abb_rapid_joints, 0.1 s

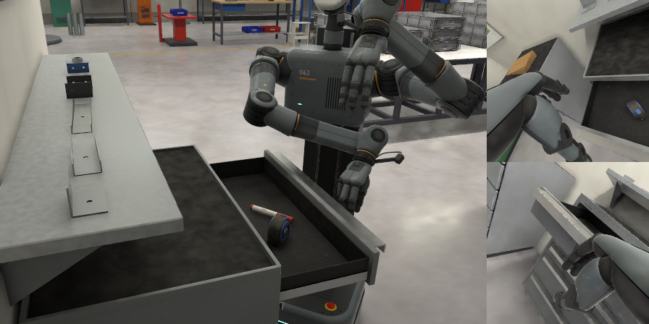R joints 78 2 -94 95 30 -103 130, 448 199 880, 25 2 -97, 94 -27 23, 38, tips 17 20 124, 26 74 125, 6 74 125, -13 40 67. L joints 70 60 -26 112 68 -107 53, 570 186 1235, 0 0 -100, -100 0 0, 96, tips 17 13 122, 29 -106 123, 6 -107 125, -18 -107 121. Torso joints 630. Camera 1558 365 1489, -83 -38 -40, -42 91 2
T_ROB_R: MoveAbsJ [78.2,1.6,-93.7,95.0,30.3,-103.4,129.7], vmax, fine, tool0;
T_ROB_R: g_MoveTo 37.8;
T_ROB_R: Set_thumb [16.8,19.6,123.9];
T_ROB_R: Set_index [25.9,73.6,125.1];
T_ROB_R: Set_middle [5.6,74.3,124.8];
T_ROB_R: Set_ring [-13.1,40.3,66.8];
T_ROB_L: MoveAbsJ [70.5,60.1,-26.3,112.4,68.2,-107.4,53.3], vmax, fine, tool0;
T_ROB_L: g_MoveTo 96.0;
T_ROB_L: Set_thumb [16.8,12.6,122.0];
T_ROB_L: Set_index [29.1,-106.0,123.5];
T_ROB_L: Set_middle [5.6,-106.9,124.6];
T_ROB_L: Set_ring [-18.0,-107.0,121.0];
Set_torso [630.3];

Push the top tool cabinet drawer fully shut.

T_ROB_R: MoveAbsJ [77.8,4.1,-94.2,96.1,29.4,-102.4,129.1], vmax, fine, tool0;
T_ROB_R: g_MoveTo 38.2;
T_ROB_R: Set_thumb [16.8,19.7,123.9];
T_ROB_R: Set_index [25.5,72.9,125.0];
T_ROB_R: Set_middle [5.6,74.4,125.0];
T_ROB_R: Set_ring [-13.2,40.3,66.9];
